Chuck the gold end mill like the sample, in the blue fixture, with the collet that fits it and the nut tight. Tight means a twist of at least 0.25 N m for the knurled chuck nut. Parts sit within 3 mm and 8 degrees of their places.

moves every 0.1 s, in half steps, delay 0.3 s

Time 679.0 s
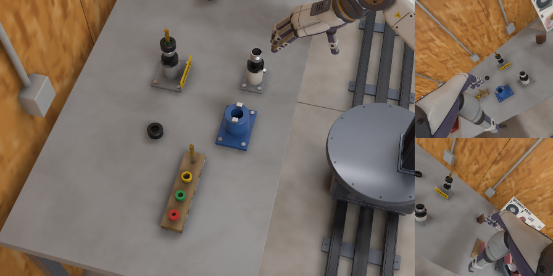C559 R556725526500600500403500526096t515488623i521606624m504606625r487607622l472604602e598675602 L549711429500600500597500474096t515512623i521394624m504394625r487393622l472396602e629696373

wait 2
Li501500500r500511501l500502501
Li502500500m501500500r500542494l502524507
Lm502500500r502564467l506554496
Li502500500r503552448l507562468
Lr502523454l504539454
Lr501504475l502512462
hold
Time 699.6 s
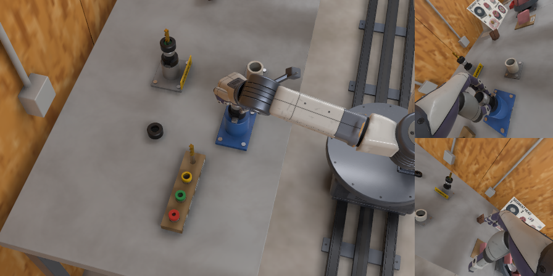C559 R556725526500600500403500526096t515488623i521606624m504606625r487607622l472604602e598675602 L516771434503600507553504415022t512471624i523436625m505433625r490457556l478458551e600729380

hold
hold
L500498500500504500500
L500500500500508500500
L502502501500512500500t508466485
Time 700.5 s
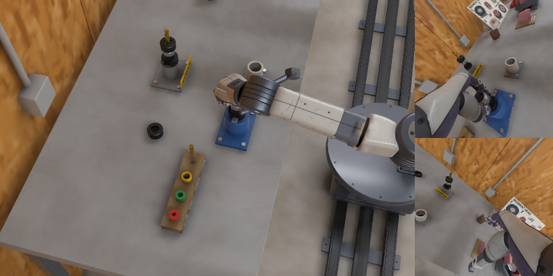C559 R556725526500600500403500526096t515488623i521606624m504606625r487607622l472604602e598675602 L516772434504600507552504414022t513471624i523436625m507433625r490457556l478458551e600729380

Lt499504500i500495500m500495500
Lt501517500i500483500m500483500r500502504l500501504
Lt502519500i500481500m500482500r500501503l500501503
Lt502514500i500486500m499490500r500502507l501502506
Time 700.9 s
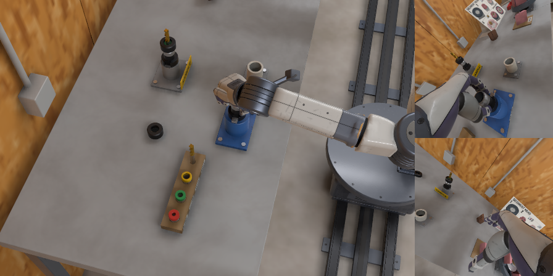C559 R556725526500600500403500526096t515488623i521606624m504606625r487607622l472604602e598675602 L516772434504600507550504413028t512474624i523434625m507430625r490457556l478458551e600730381

Lt502505500i500495500r500501504l500501503
Lt501500500r500500504l500500503
L500498500r500500502l500500502
L500492500r500500502
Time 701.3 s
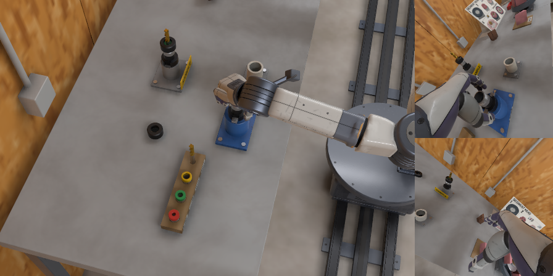C559 R556725526500600500403500526096t515488623i521606624m504606625r487607622l472604602e598675602 L516772434504600507550504413062t514492624i523415626m507414625r490459561l478460556e600730381

L500480500500498500500r500500502
L500466500500486500500r500500502l501500501
L497454497500472500500r500501501
L485452474497466501500r500501501
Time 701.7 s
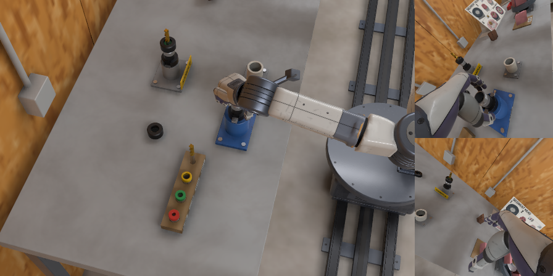C559 R556725526500600500403500526096t515488623i521606624m504606625r487607622l472604602e598675602 L516771434504600507550504413061t515491624i523415626m506415625r490459564l478461558e600730381

L469458450497468501500t500498500i500499500
L448474422497470501500t500494500i500501500m500503500r500500499
L435492406498468499500t500496500i500503500m500504500r499500500
L428508396496466500500r500500501
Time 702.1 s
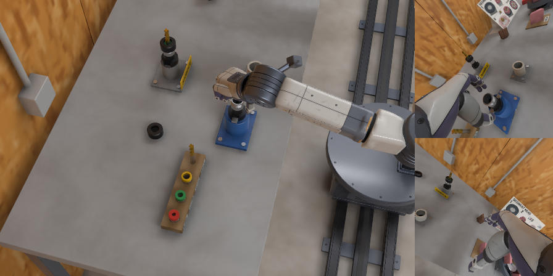C559 R557725526500600500403500526096t515488623i521606624m504606625r487607622l472604602e598675602 L514763431502600507564504423061t515491624i523415626m506415625r490460566l479460559e602725379

L430516393494466500500t500496500i500501500r500500501
L431522395494466500500t501483498i500507499m500508498r500500498l500500499
L431528395496466500500t500496500i500504500m500505500r500500499l500501501
L430534397495466502500t500499500i500505499m500504500
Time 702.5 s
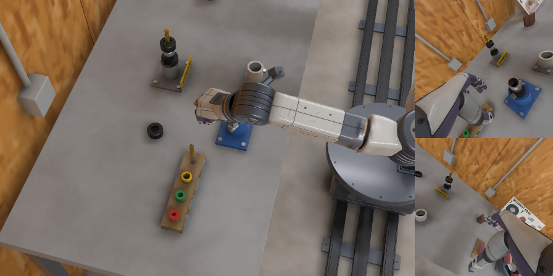C559 R556725526500600500403500526096t515488623i521606624m504606625r487607622l472604602e598675602 L502762414501600506579503438054t515487624i523418626m506419625r490460566l479460559e599727381

L432540402493468501500t500499500i500502500m500501500l500500501
L444546416494470500500t501486498i500507499m500506499r500499498l500499498
L454548433494474500500t500497500i500502500m500502500r500500501l500500499
L471544455495480502500t501488498i500508499m500508499r500500498l501500498
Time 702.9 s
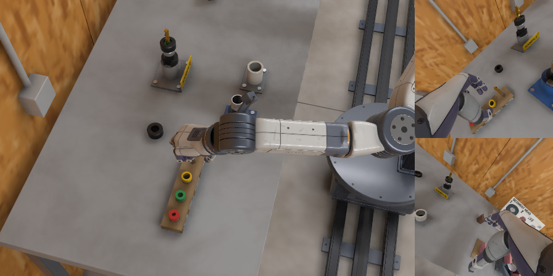C559 R556725526500600500403500526096t515488623i521606624m504606625r487607622l472604602e598675602 L489767394500600504590501457042t515480624i523423625m506424625r490460565l479461560e590732387

L483538473495486502500t499509502i500499501m500498501r500500502l500500501
L492524488r500500501
hold
L498502499
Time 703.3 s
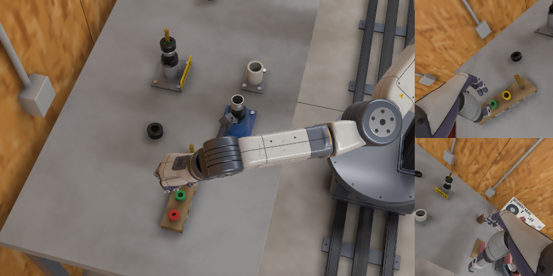C559 R556725526500600500403500526096t515488623i521606624m504606625r487607622l472604602e598675602 L481775382500600501596500472026t516470623i523429625m506430624r490460564l479461558e581733394

hold
hold
L500510500
L500522500
L500538500
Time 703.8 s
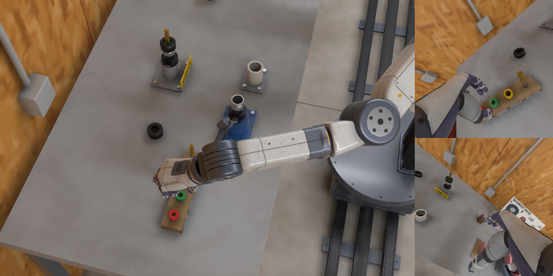C559 R556725526500600500403500526096t515488623i521606624m504606625r487607622l472604602e598675602 L480777381500600500597500474039t515480625i523426626m506426625r490460566l478461559e581734395

L498548499
L498546499
L500538500
L499522502
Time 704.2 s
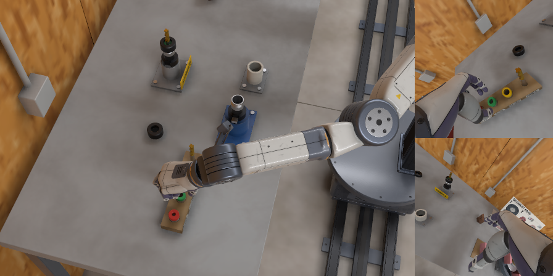C559 R556725526500600500403500526096t515488623i521606624m504606625r487607622l472604602e598675602 L480782381500600500596500474039t515480625i523426626m506426625r490460566l478461559e581735395

hold
hold
L500498500t500492500i500506500m500505500
hold
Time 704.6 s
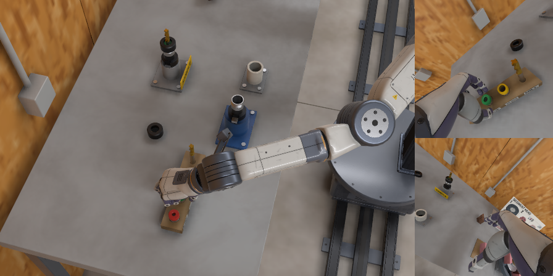C559 R556725526500600500403500526096t515488623i521606624m504606625r487607622l472604602e598675602 L480789381500600500596500474039t515480625i523426626m506426625r490460566l478461559e580738397

Li500506500m500505500
Lt500494500i500507500m500505500
Lt500495500i500506500m500505500
Lt500495500i500507500m500505500
Lt500500499i500502499m500505500
